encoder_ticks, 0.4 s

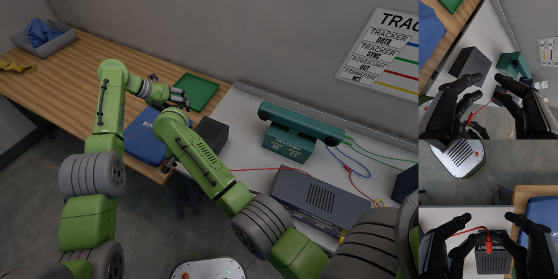R joints -35 -14 83 35 39 -127 23, 460 39 1011, 9 -6 -99, 56 83 0, 59, tips 18 -37 147, 18 38 147, -18 8 143, -18 -8 143. L joints 1 18 71 9 80 -110 128, 638 31 1115, 11 -70 -70, -4 -71 70, 20, tips 18 18 146, 18 -18 147, -18 -18 147, -18 18 147. Torso joints 828. Base. Head -6 55. Camera 106 -7 1664, 57 -6 -82, -11 -99 0
1647,1892,2989,2447,2496,602,2312,59,18,-37,147,18,38,147,-18,8,143,-18,-8,143,2060,2252,2854,2154,2962,797,3507,20,18,18,146,18,-18,147,-18,-18,147,-18,18,147,828,0,0,2048,1979,2673

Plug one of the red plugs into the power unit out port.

1668,1976,2836,2430,2421,734,2223,59,18,-37,147,18,38,147,-18,-8,135,-18,7,134,2060,2254,2852,2154,2962,798,3506,20,18,18,146,18,-17,147,-18,-19,146,-18,18,147,828,0,0,2048,1979,2672
